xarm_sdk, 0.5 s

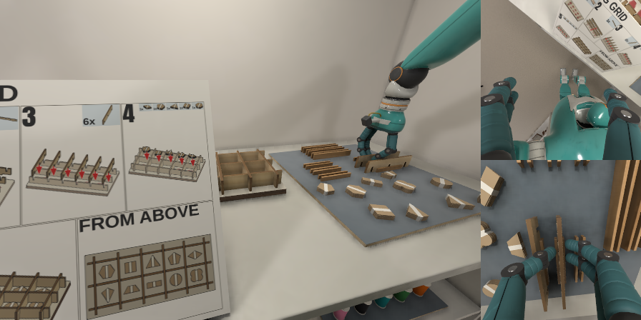R 219 -719 46, 7 -4 -100, 86 -51 8, 13, tips 0 -16 146, 12 14 147, -12 15 146. L 338 154 454, 0 0 -100, 0 -100 0, 126, tips 0 75 145, 12 -74 147, -12 -74 147. Base. Head -46 25. Camera 171 -66 264, 63 -65 -42, -72 -70 0
right.set_servo_cartesian([218.7, -719.1, 45.9, 175.6, -0.1, 59.1])
right.set_gripper_position(87)
right.move_thumb(0.0, -15.6, 145.6)
right.move_index(11.5, 14.2, 146.5)
right.move_middle(-11.5, 14.6, 146.2)
left.set_servo_cartesian([338.4, 153.9, 454.2, -179.9, 0.0, 0.0])
left.set_gripper_position(850)
left.move_thumb(0.0, 75.1, 145.4)
left.move_index(11.5, -74.1, 146.5)
left.move_middle(-11.5, -74.1, 146.5)
base.move(0.0, 0.0, 0.0)
head.move(-45.7, 25.1)

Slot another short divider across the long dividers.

right.set_servo_cartesian([218.5, -719.3, 46.0, 175.6, -0.1, 59.1])
right.set_gripper_position(8)
right.move_thumb(0.0, -8.5, 145.7)
right.move_index(11.5, 7.6, 146.6)
right.move_middle(-11.5, 9.3, 146.3)
head.move(-45.7, 25.0)
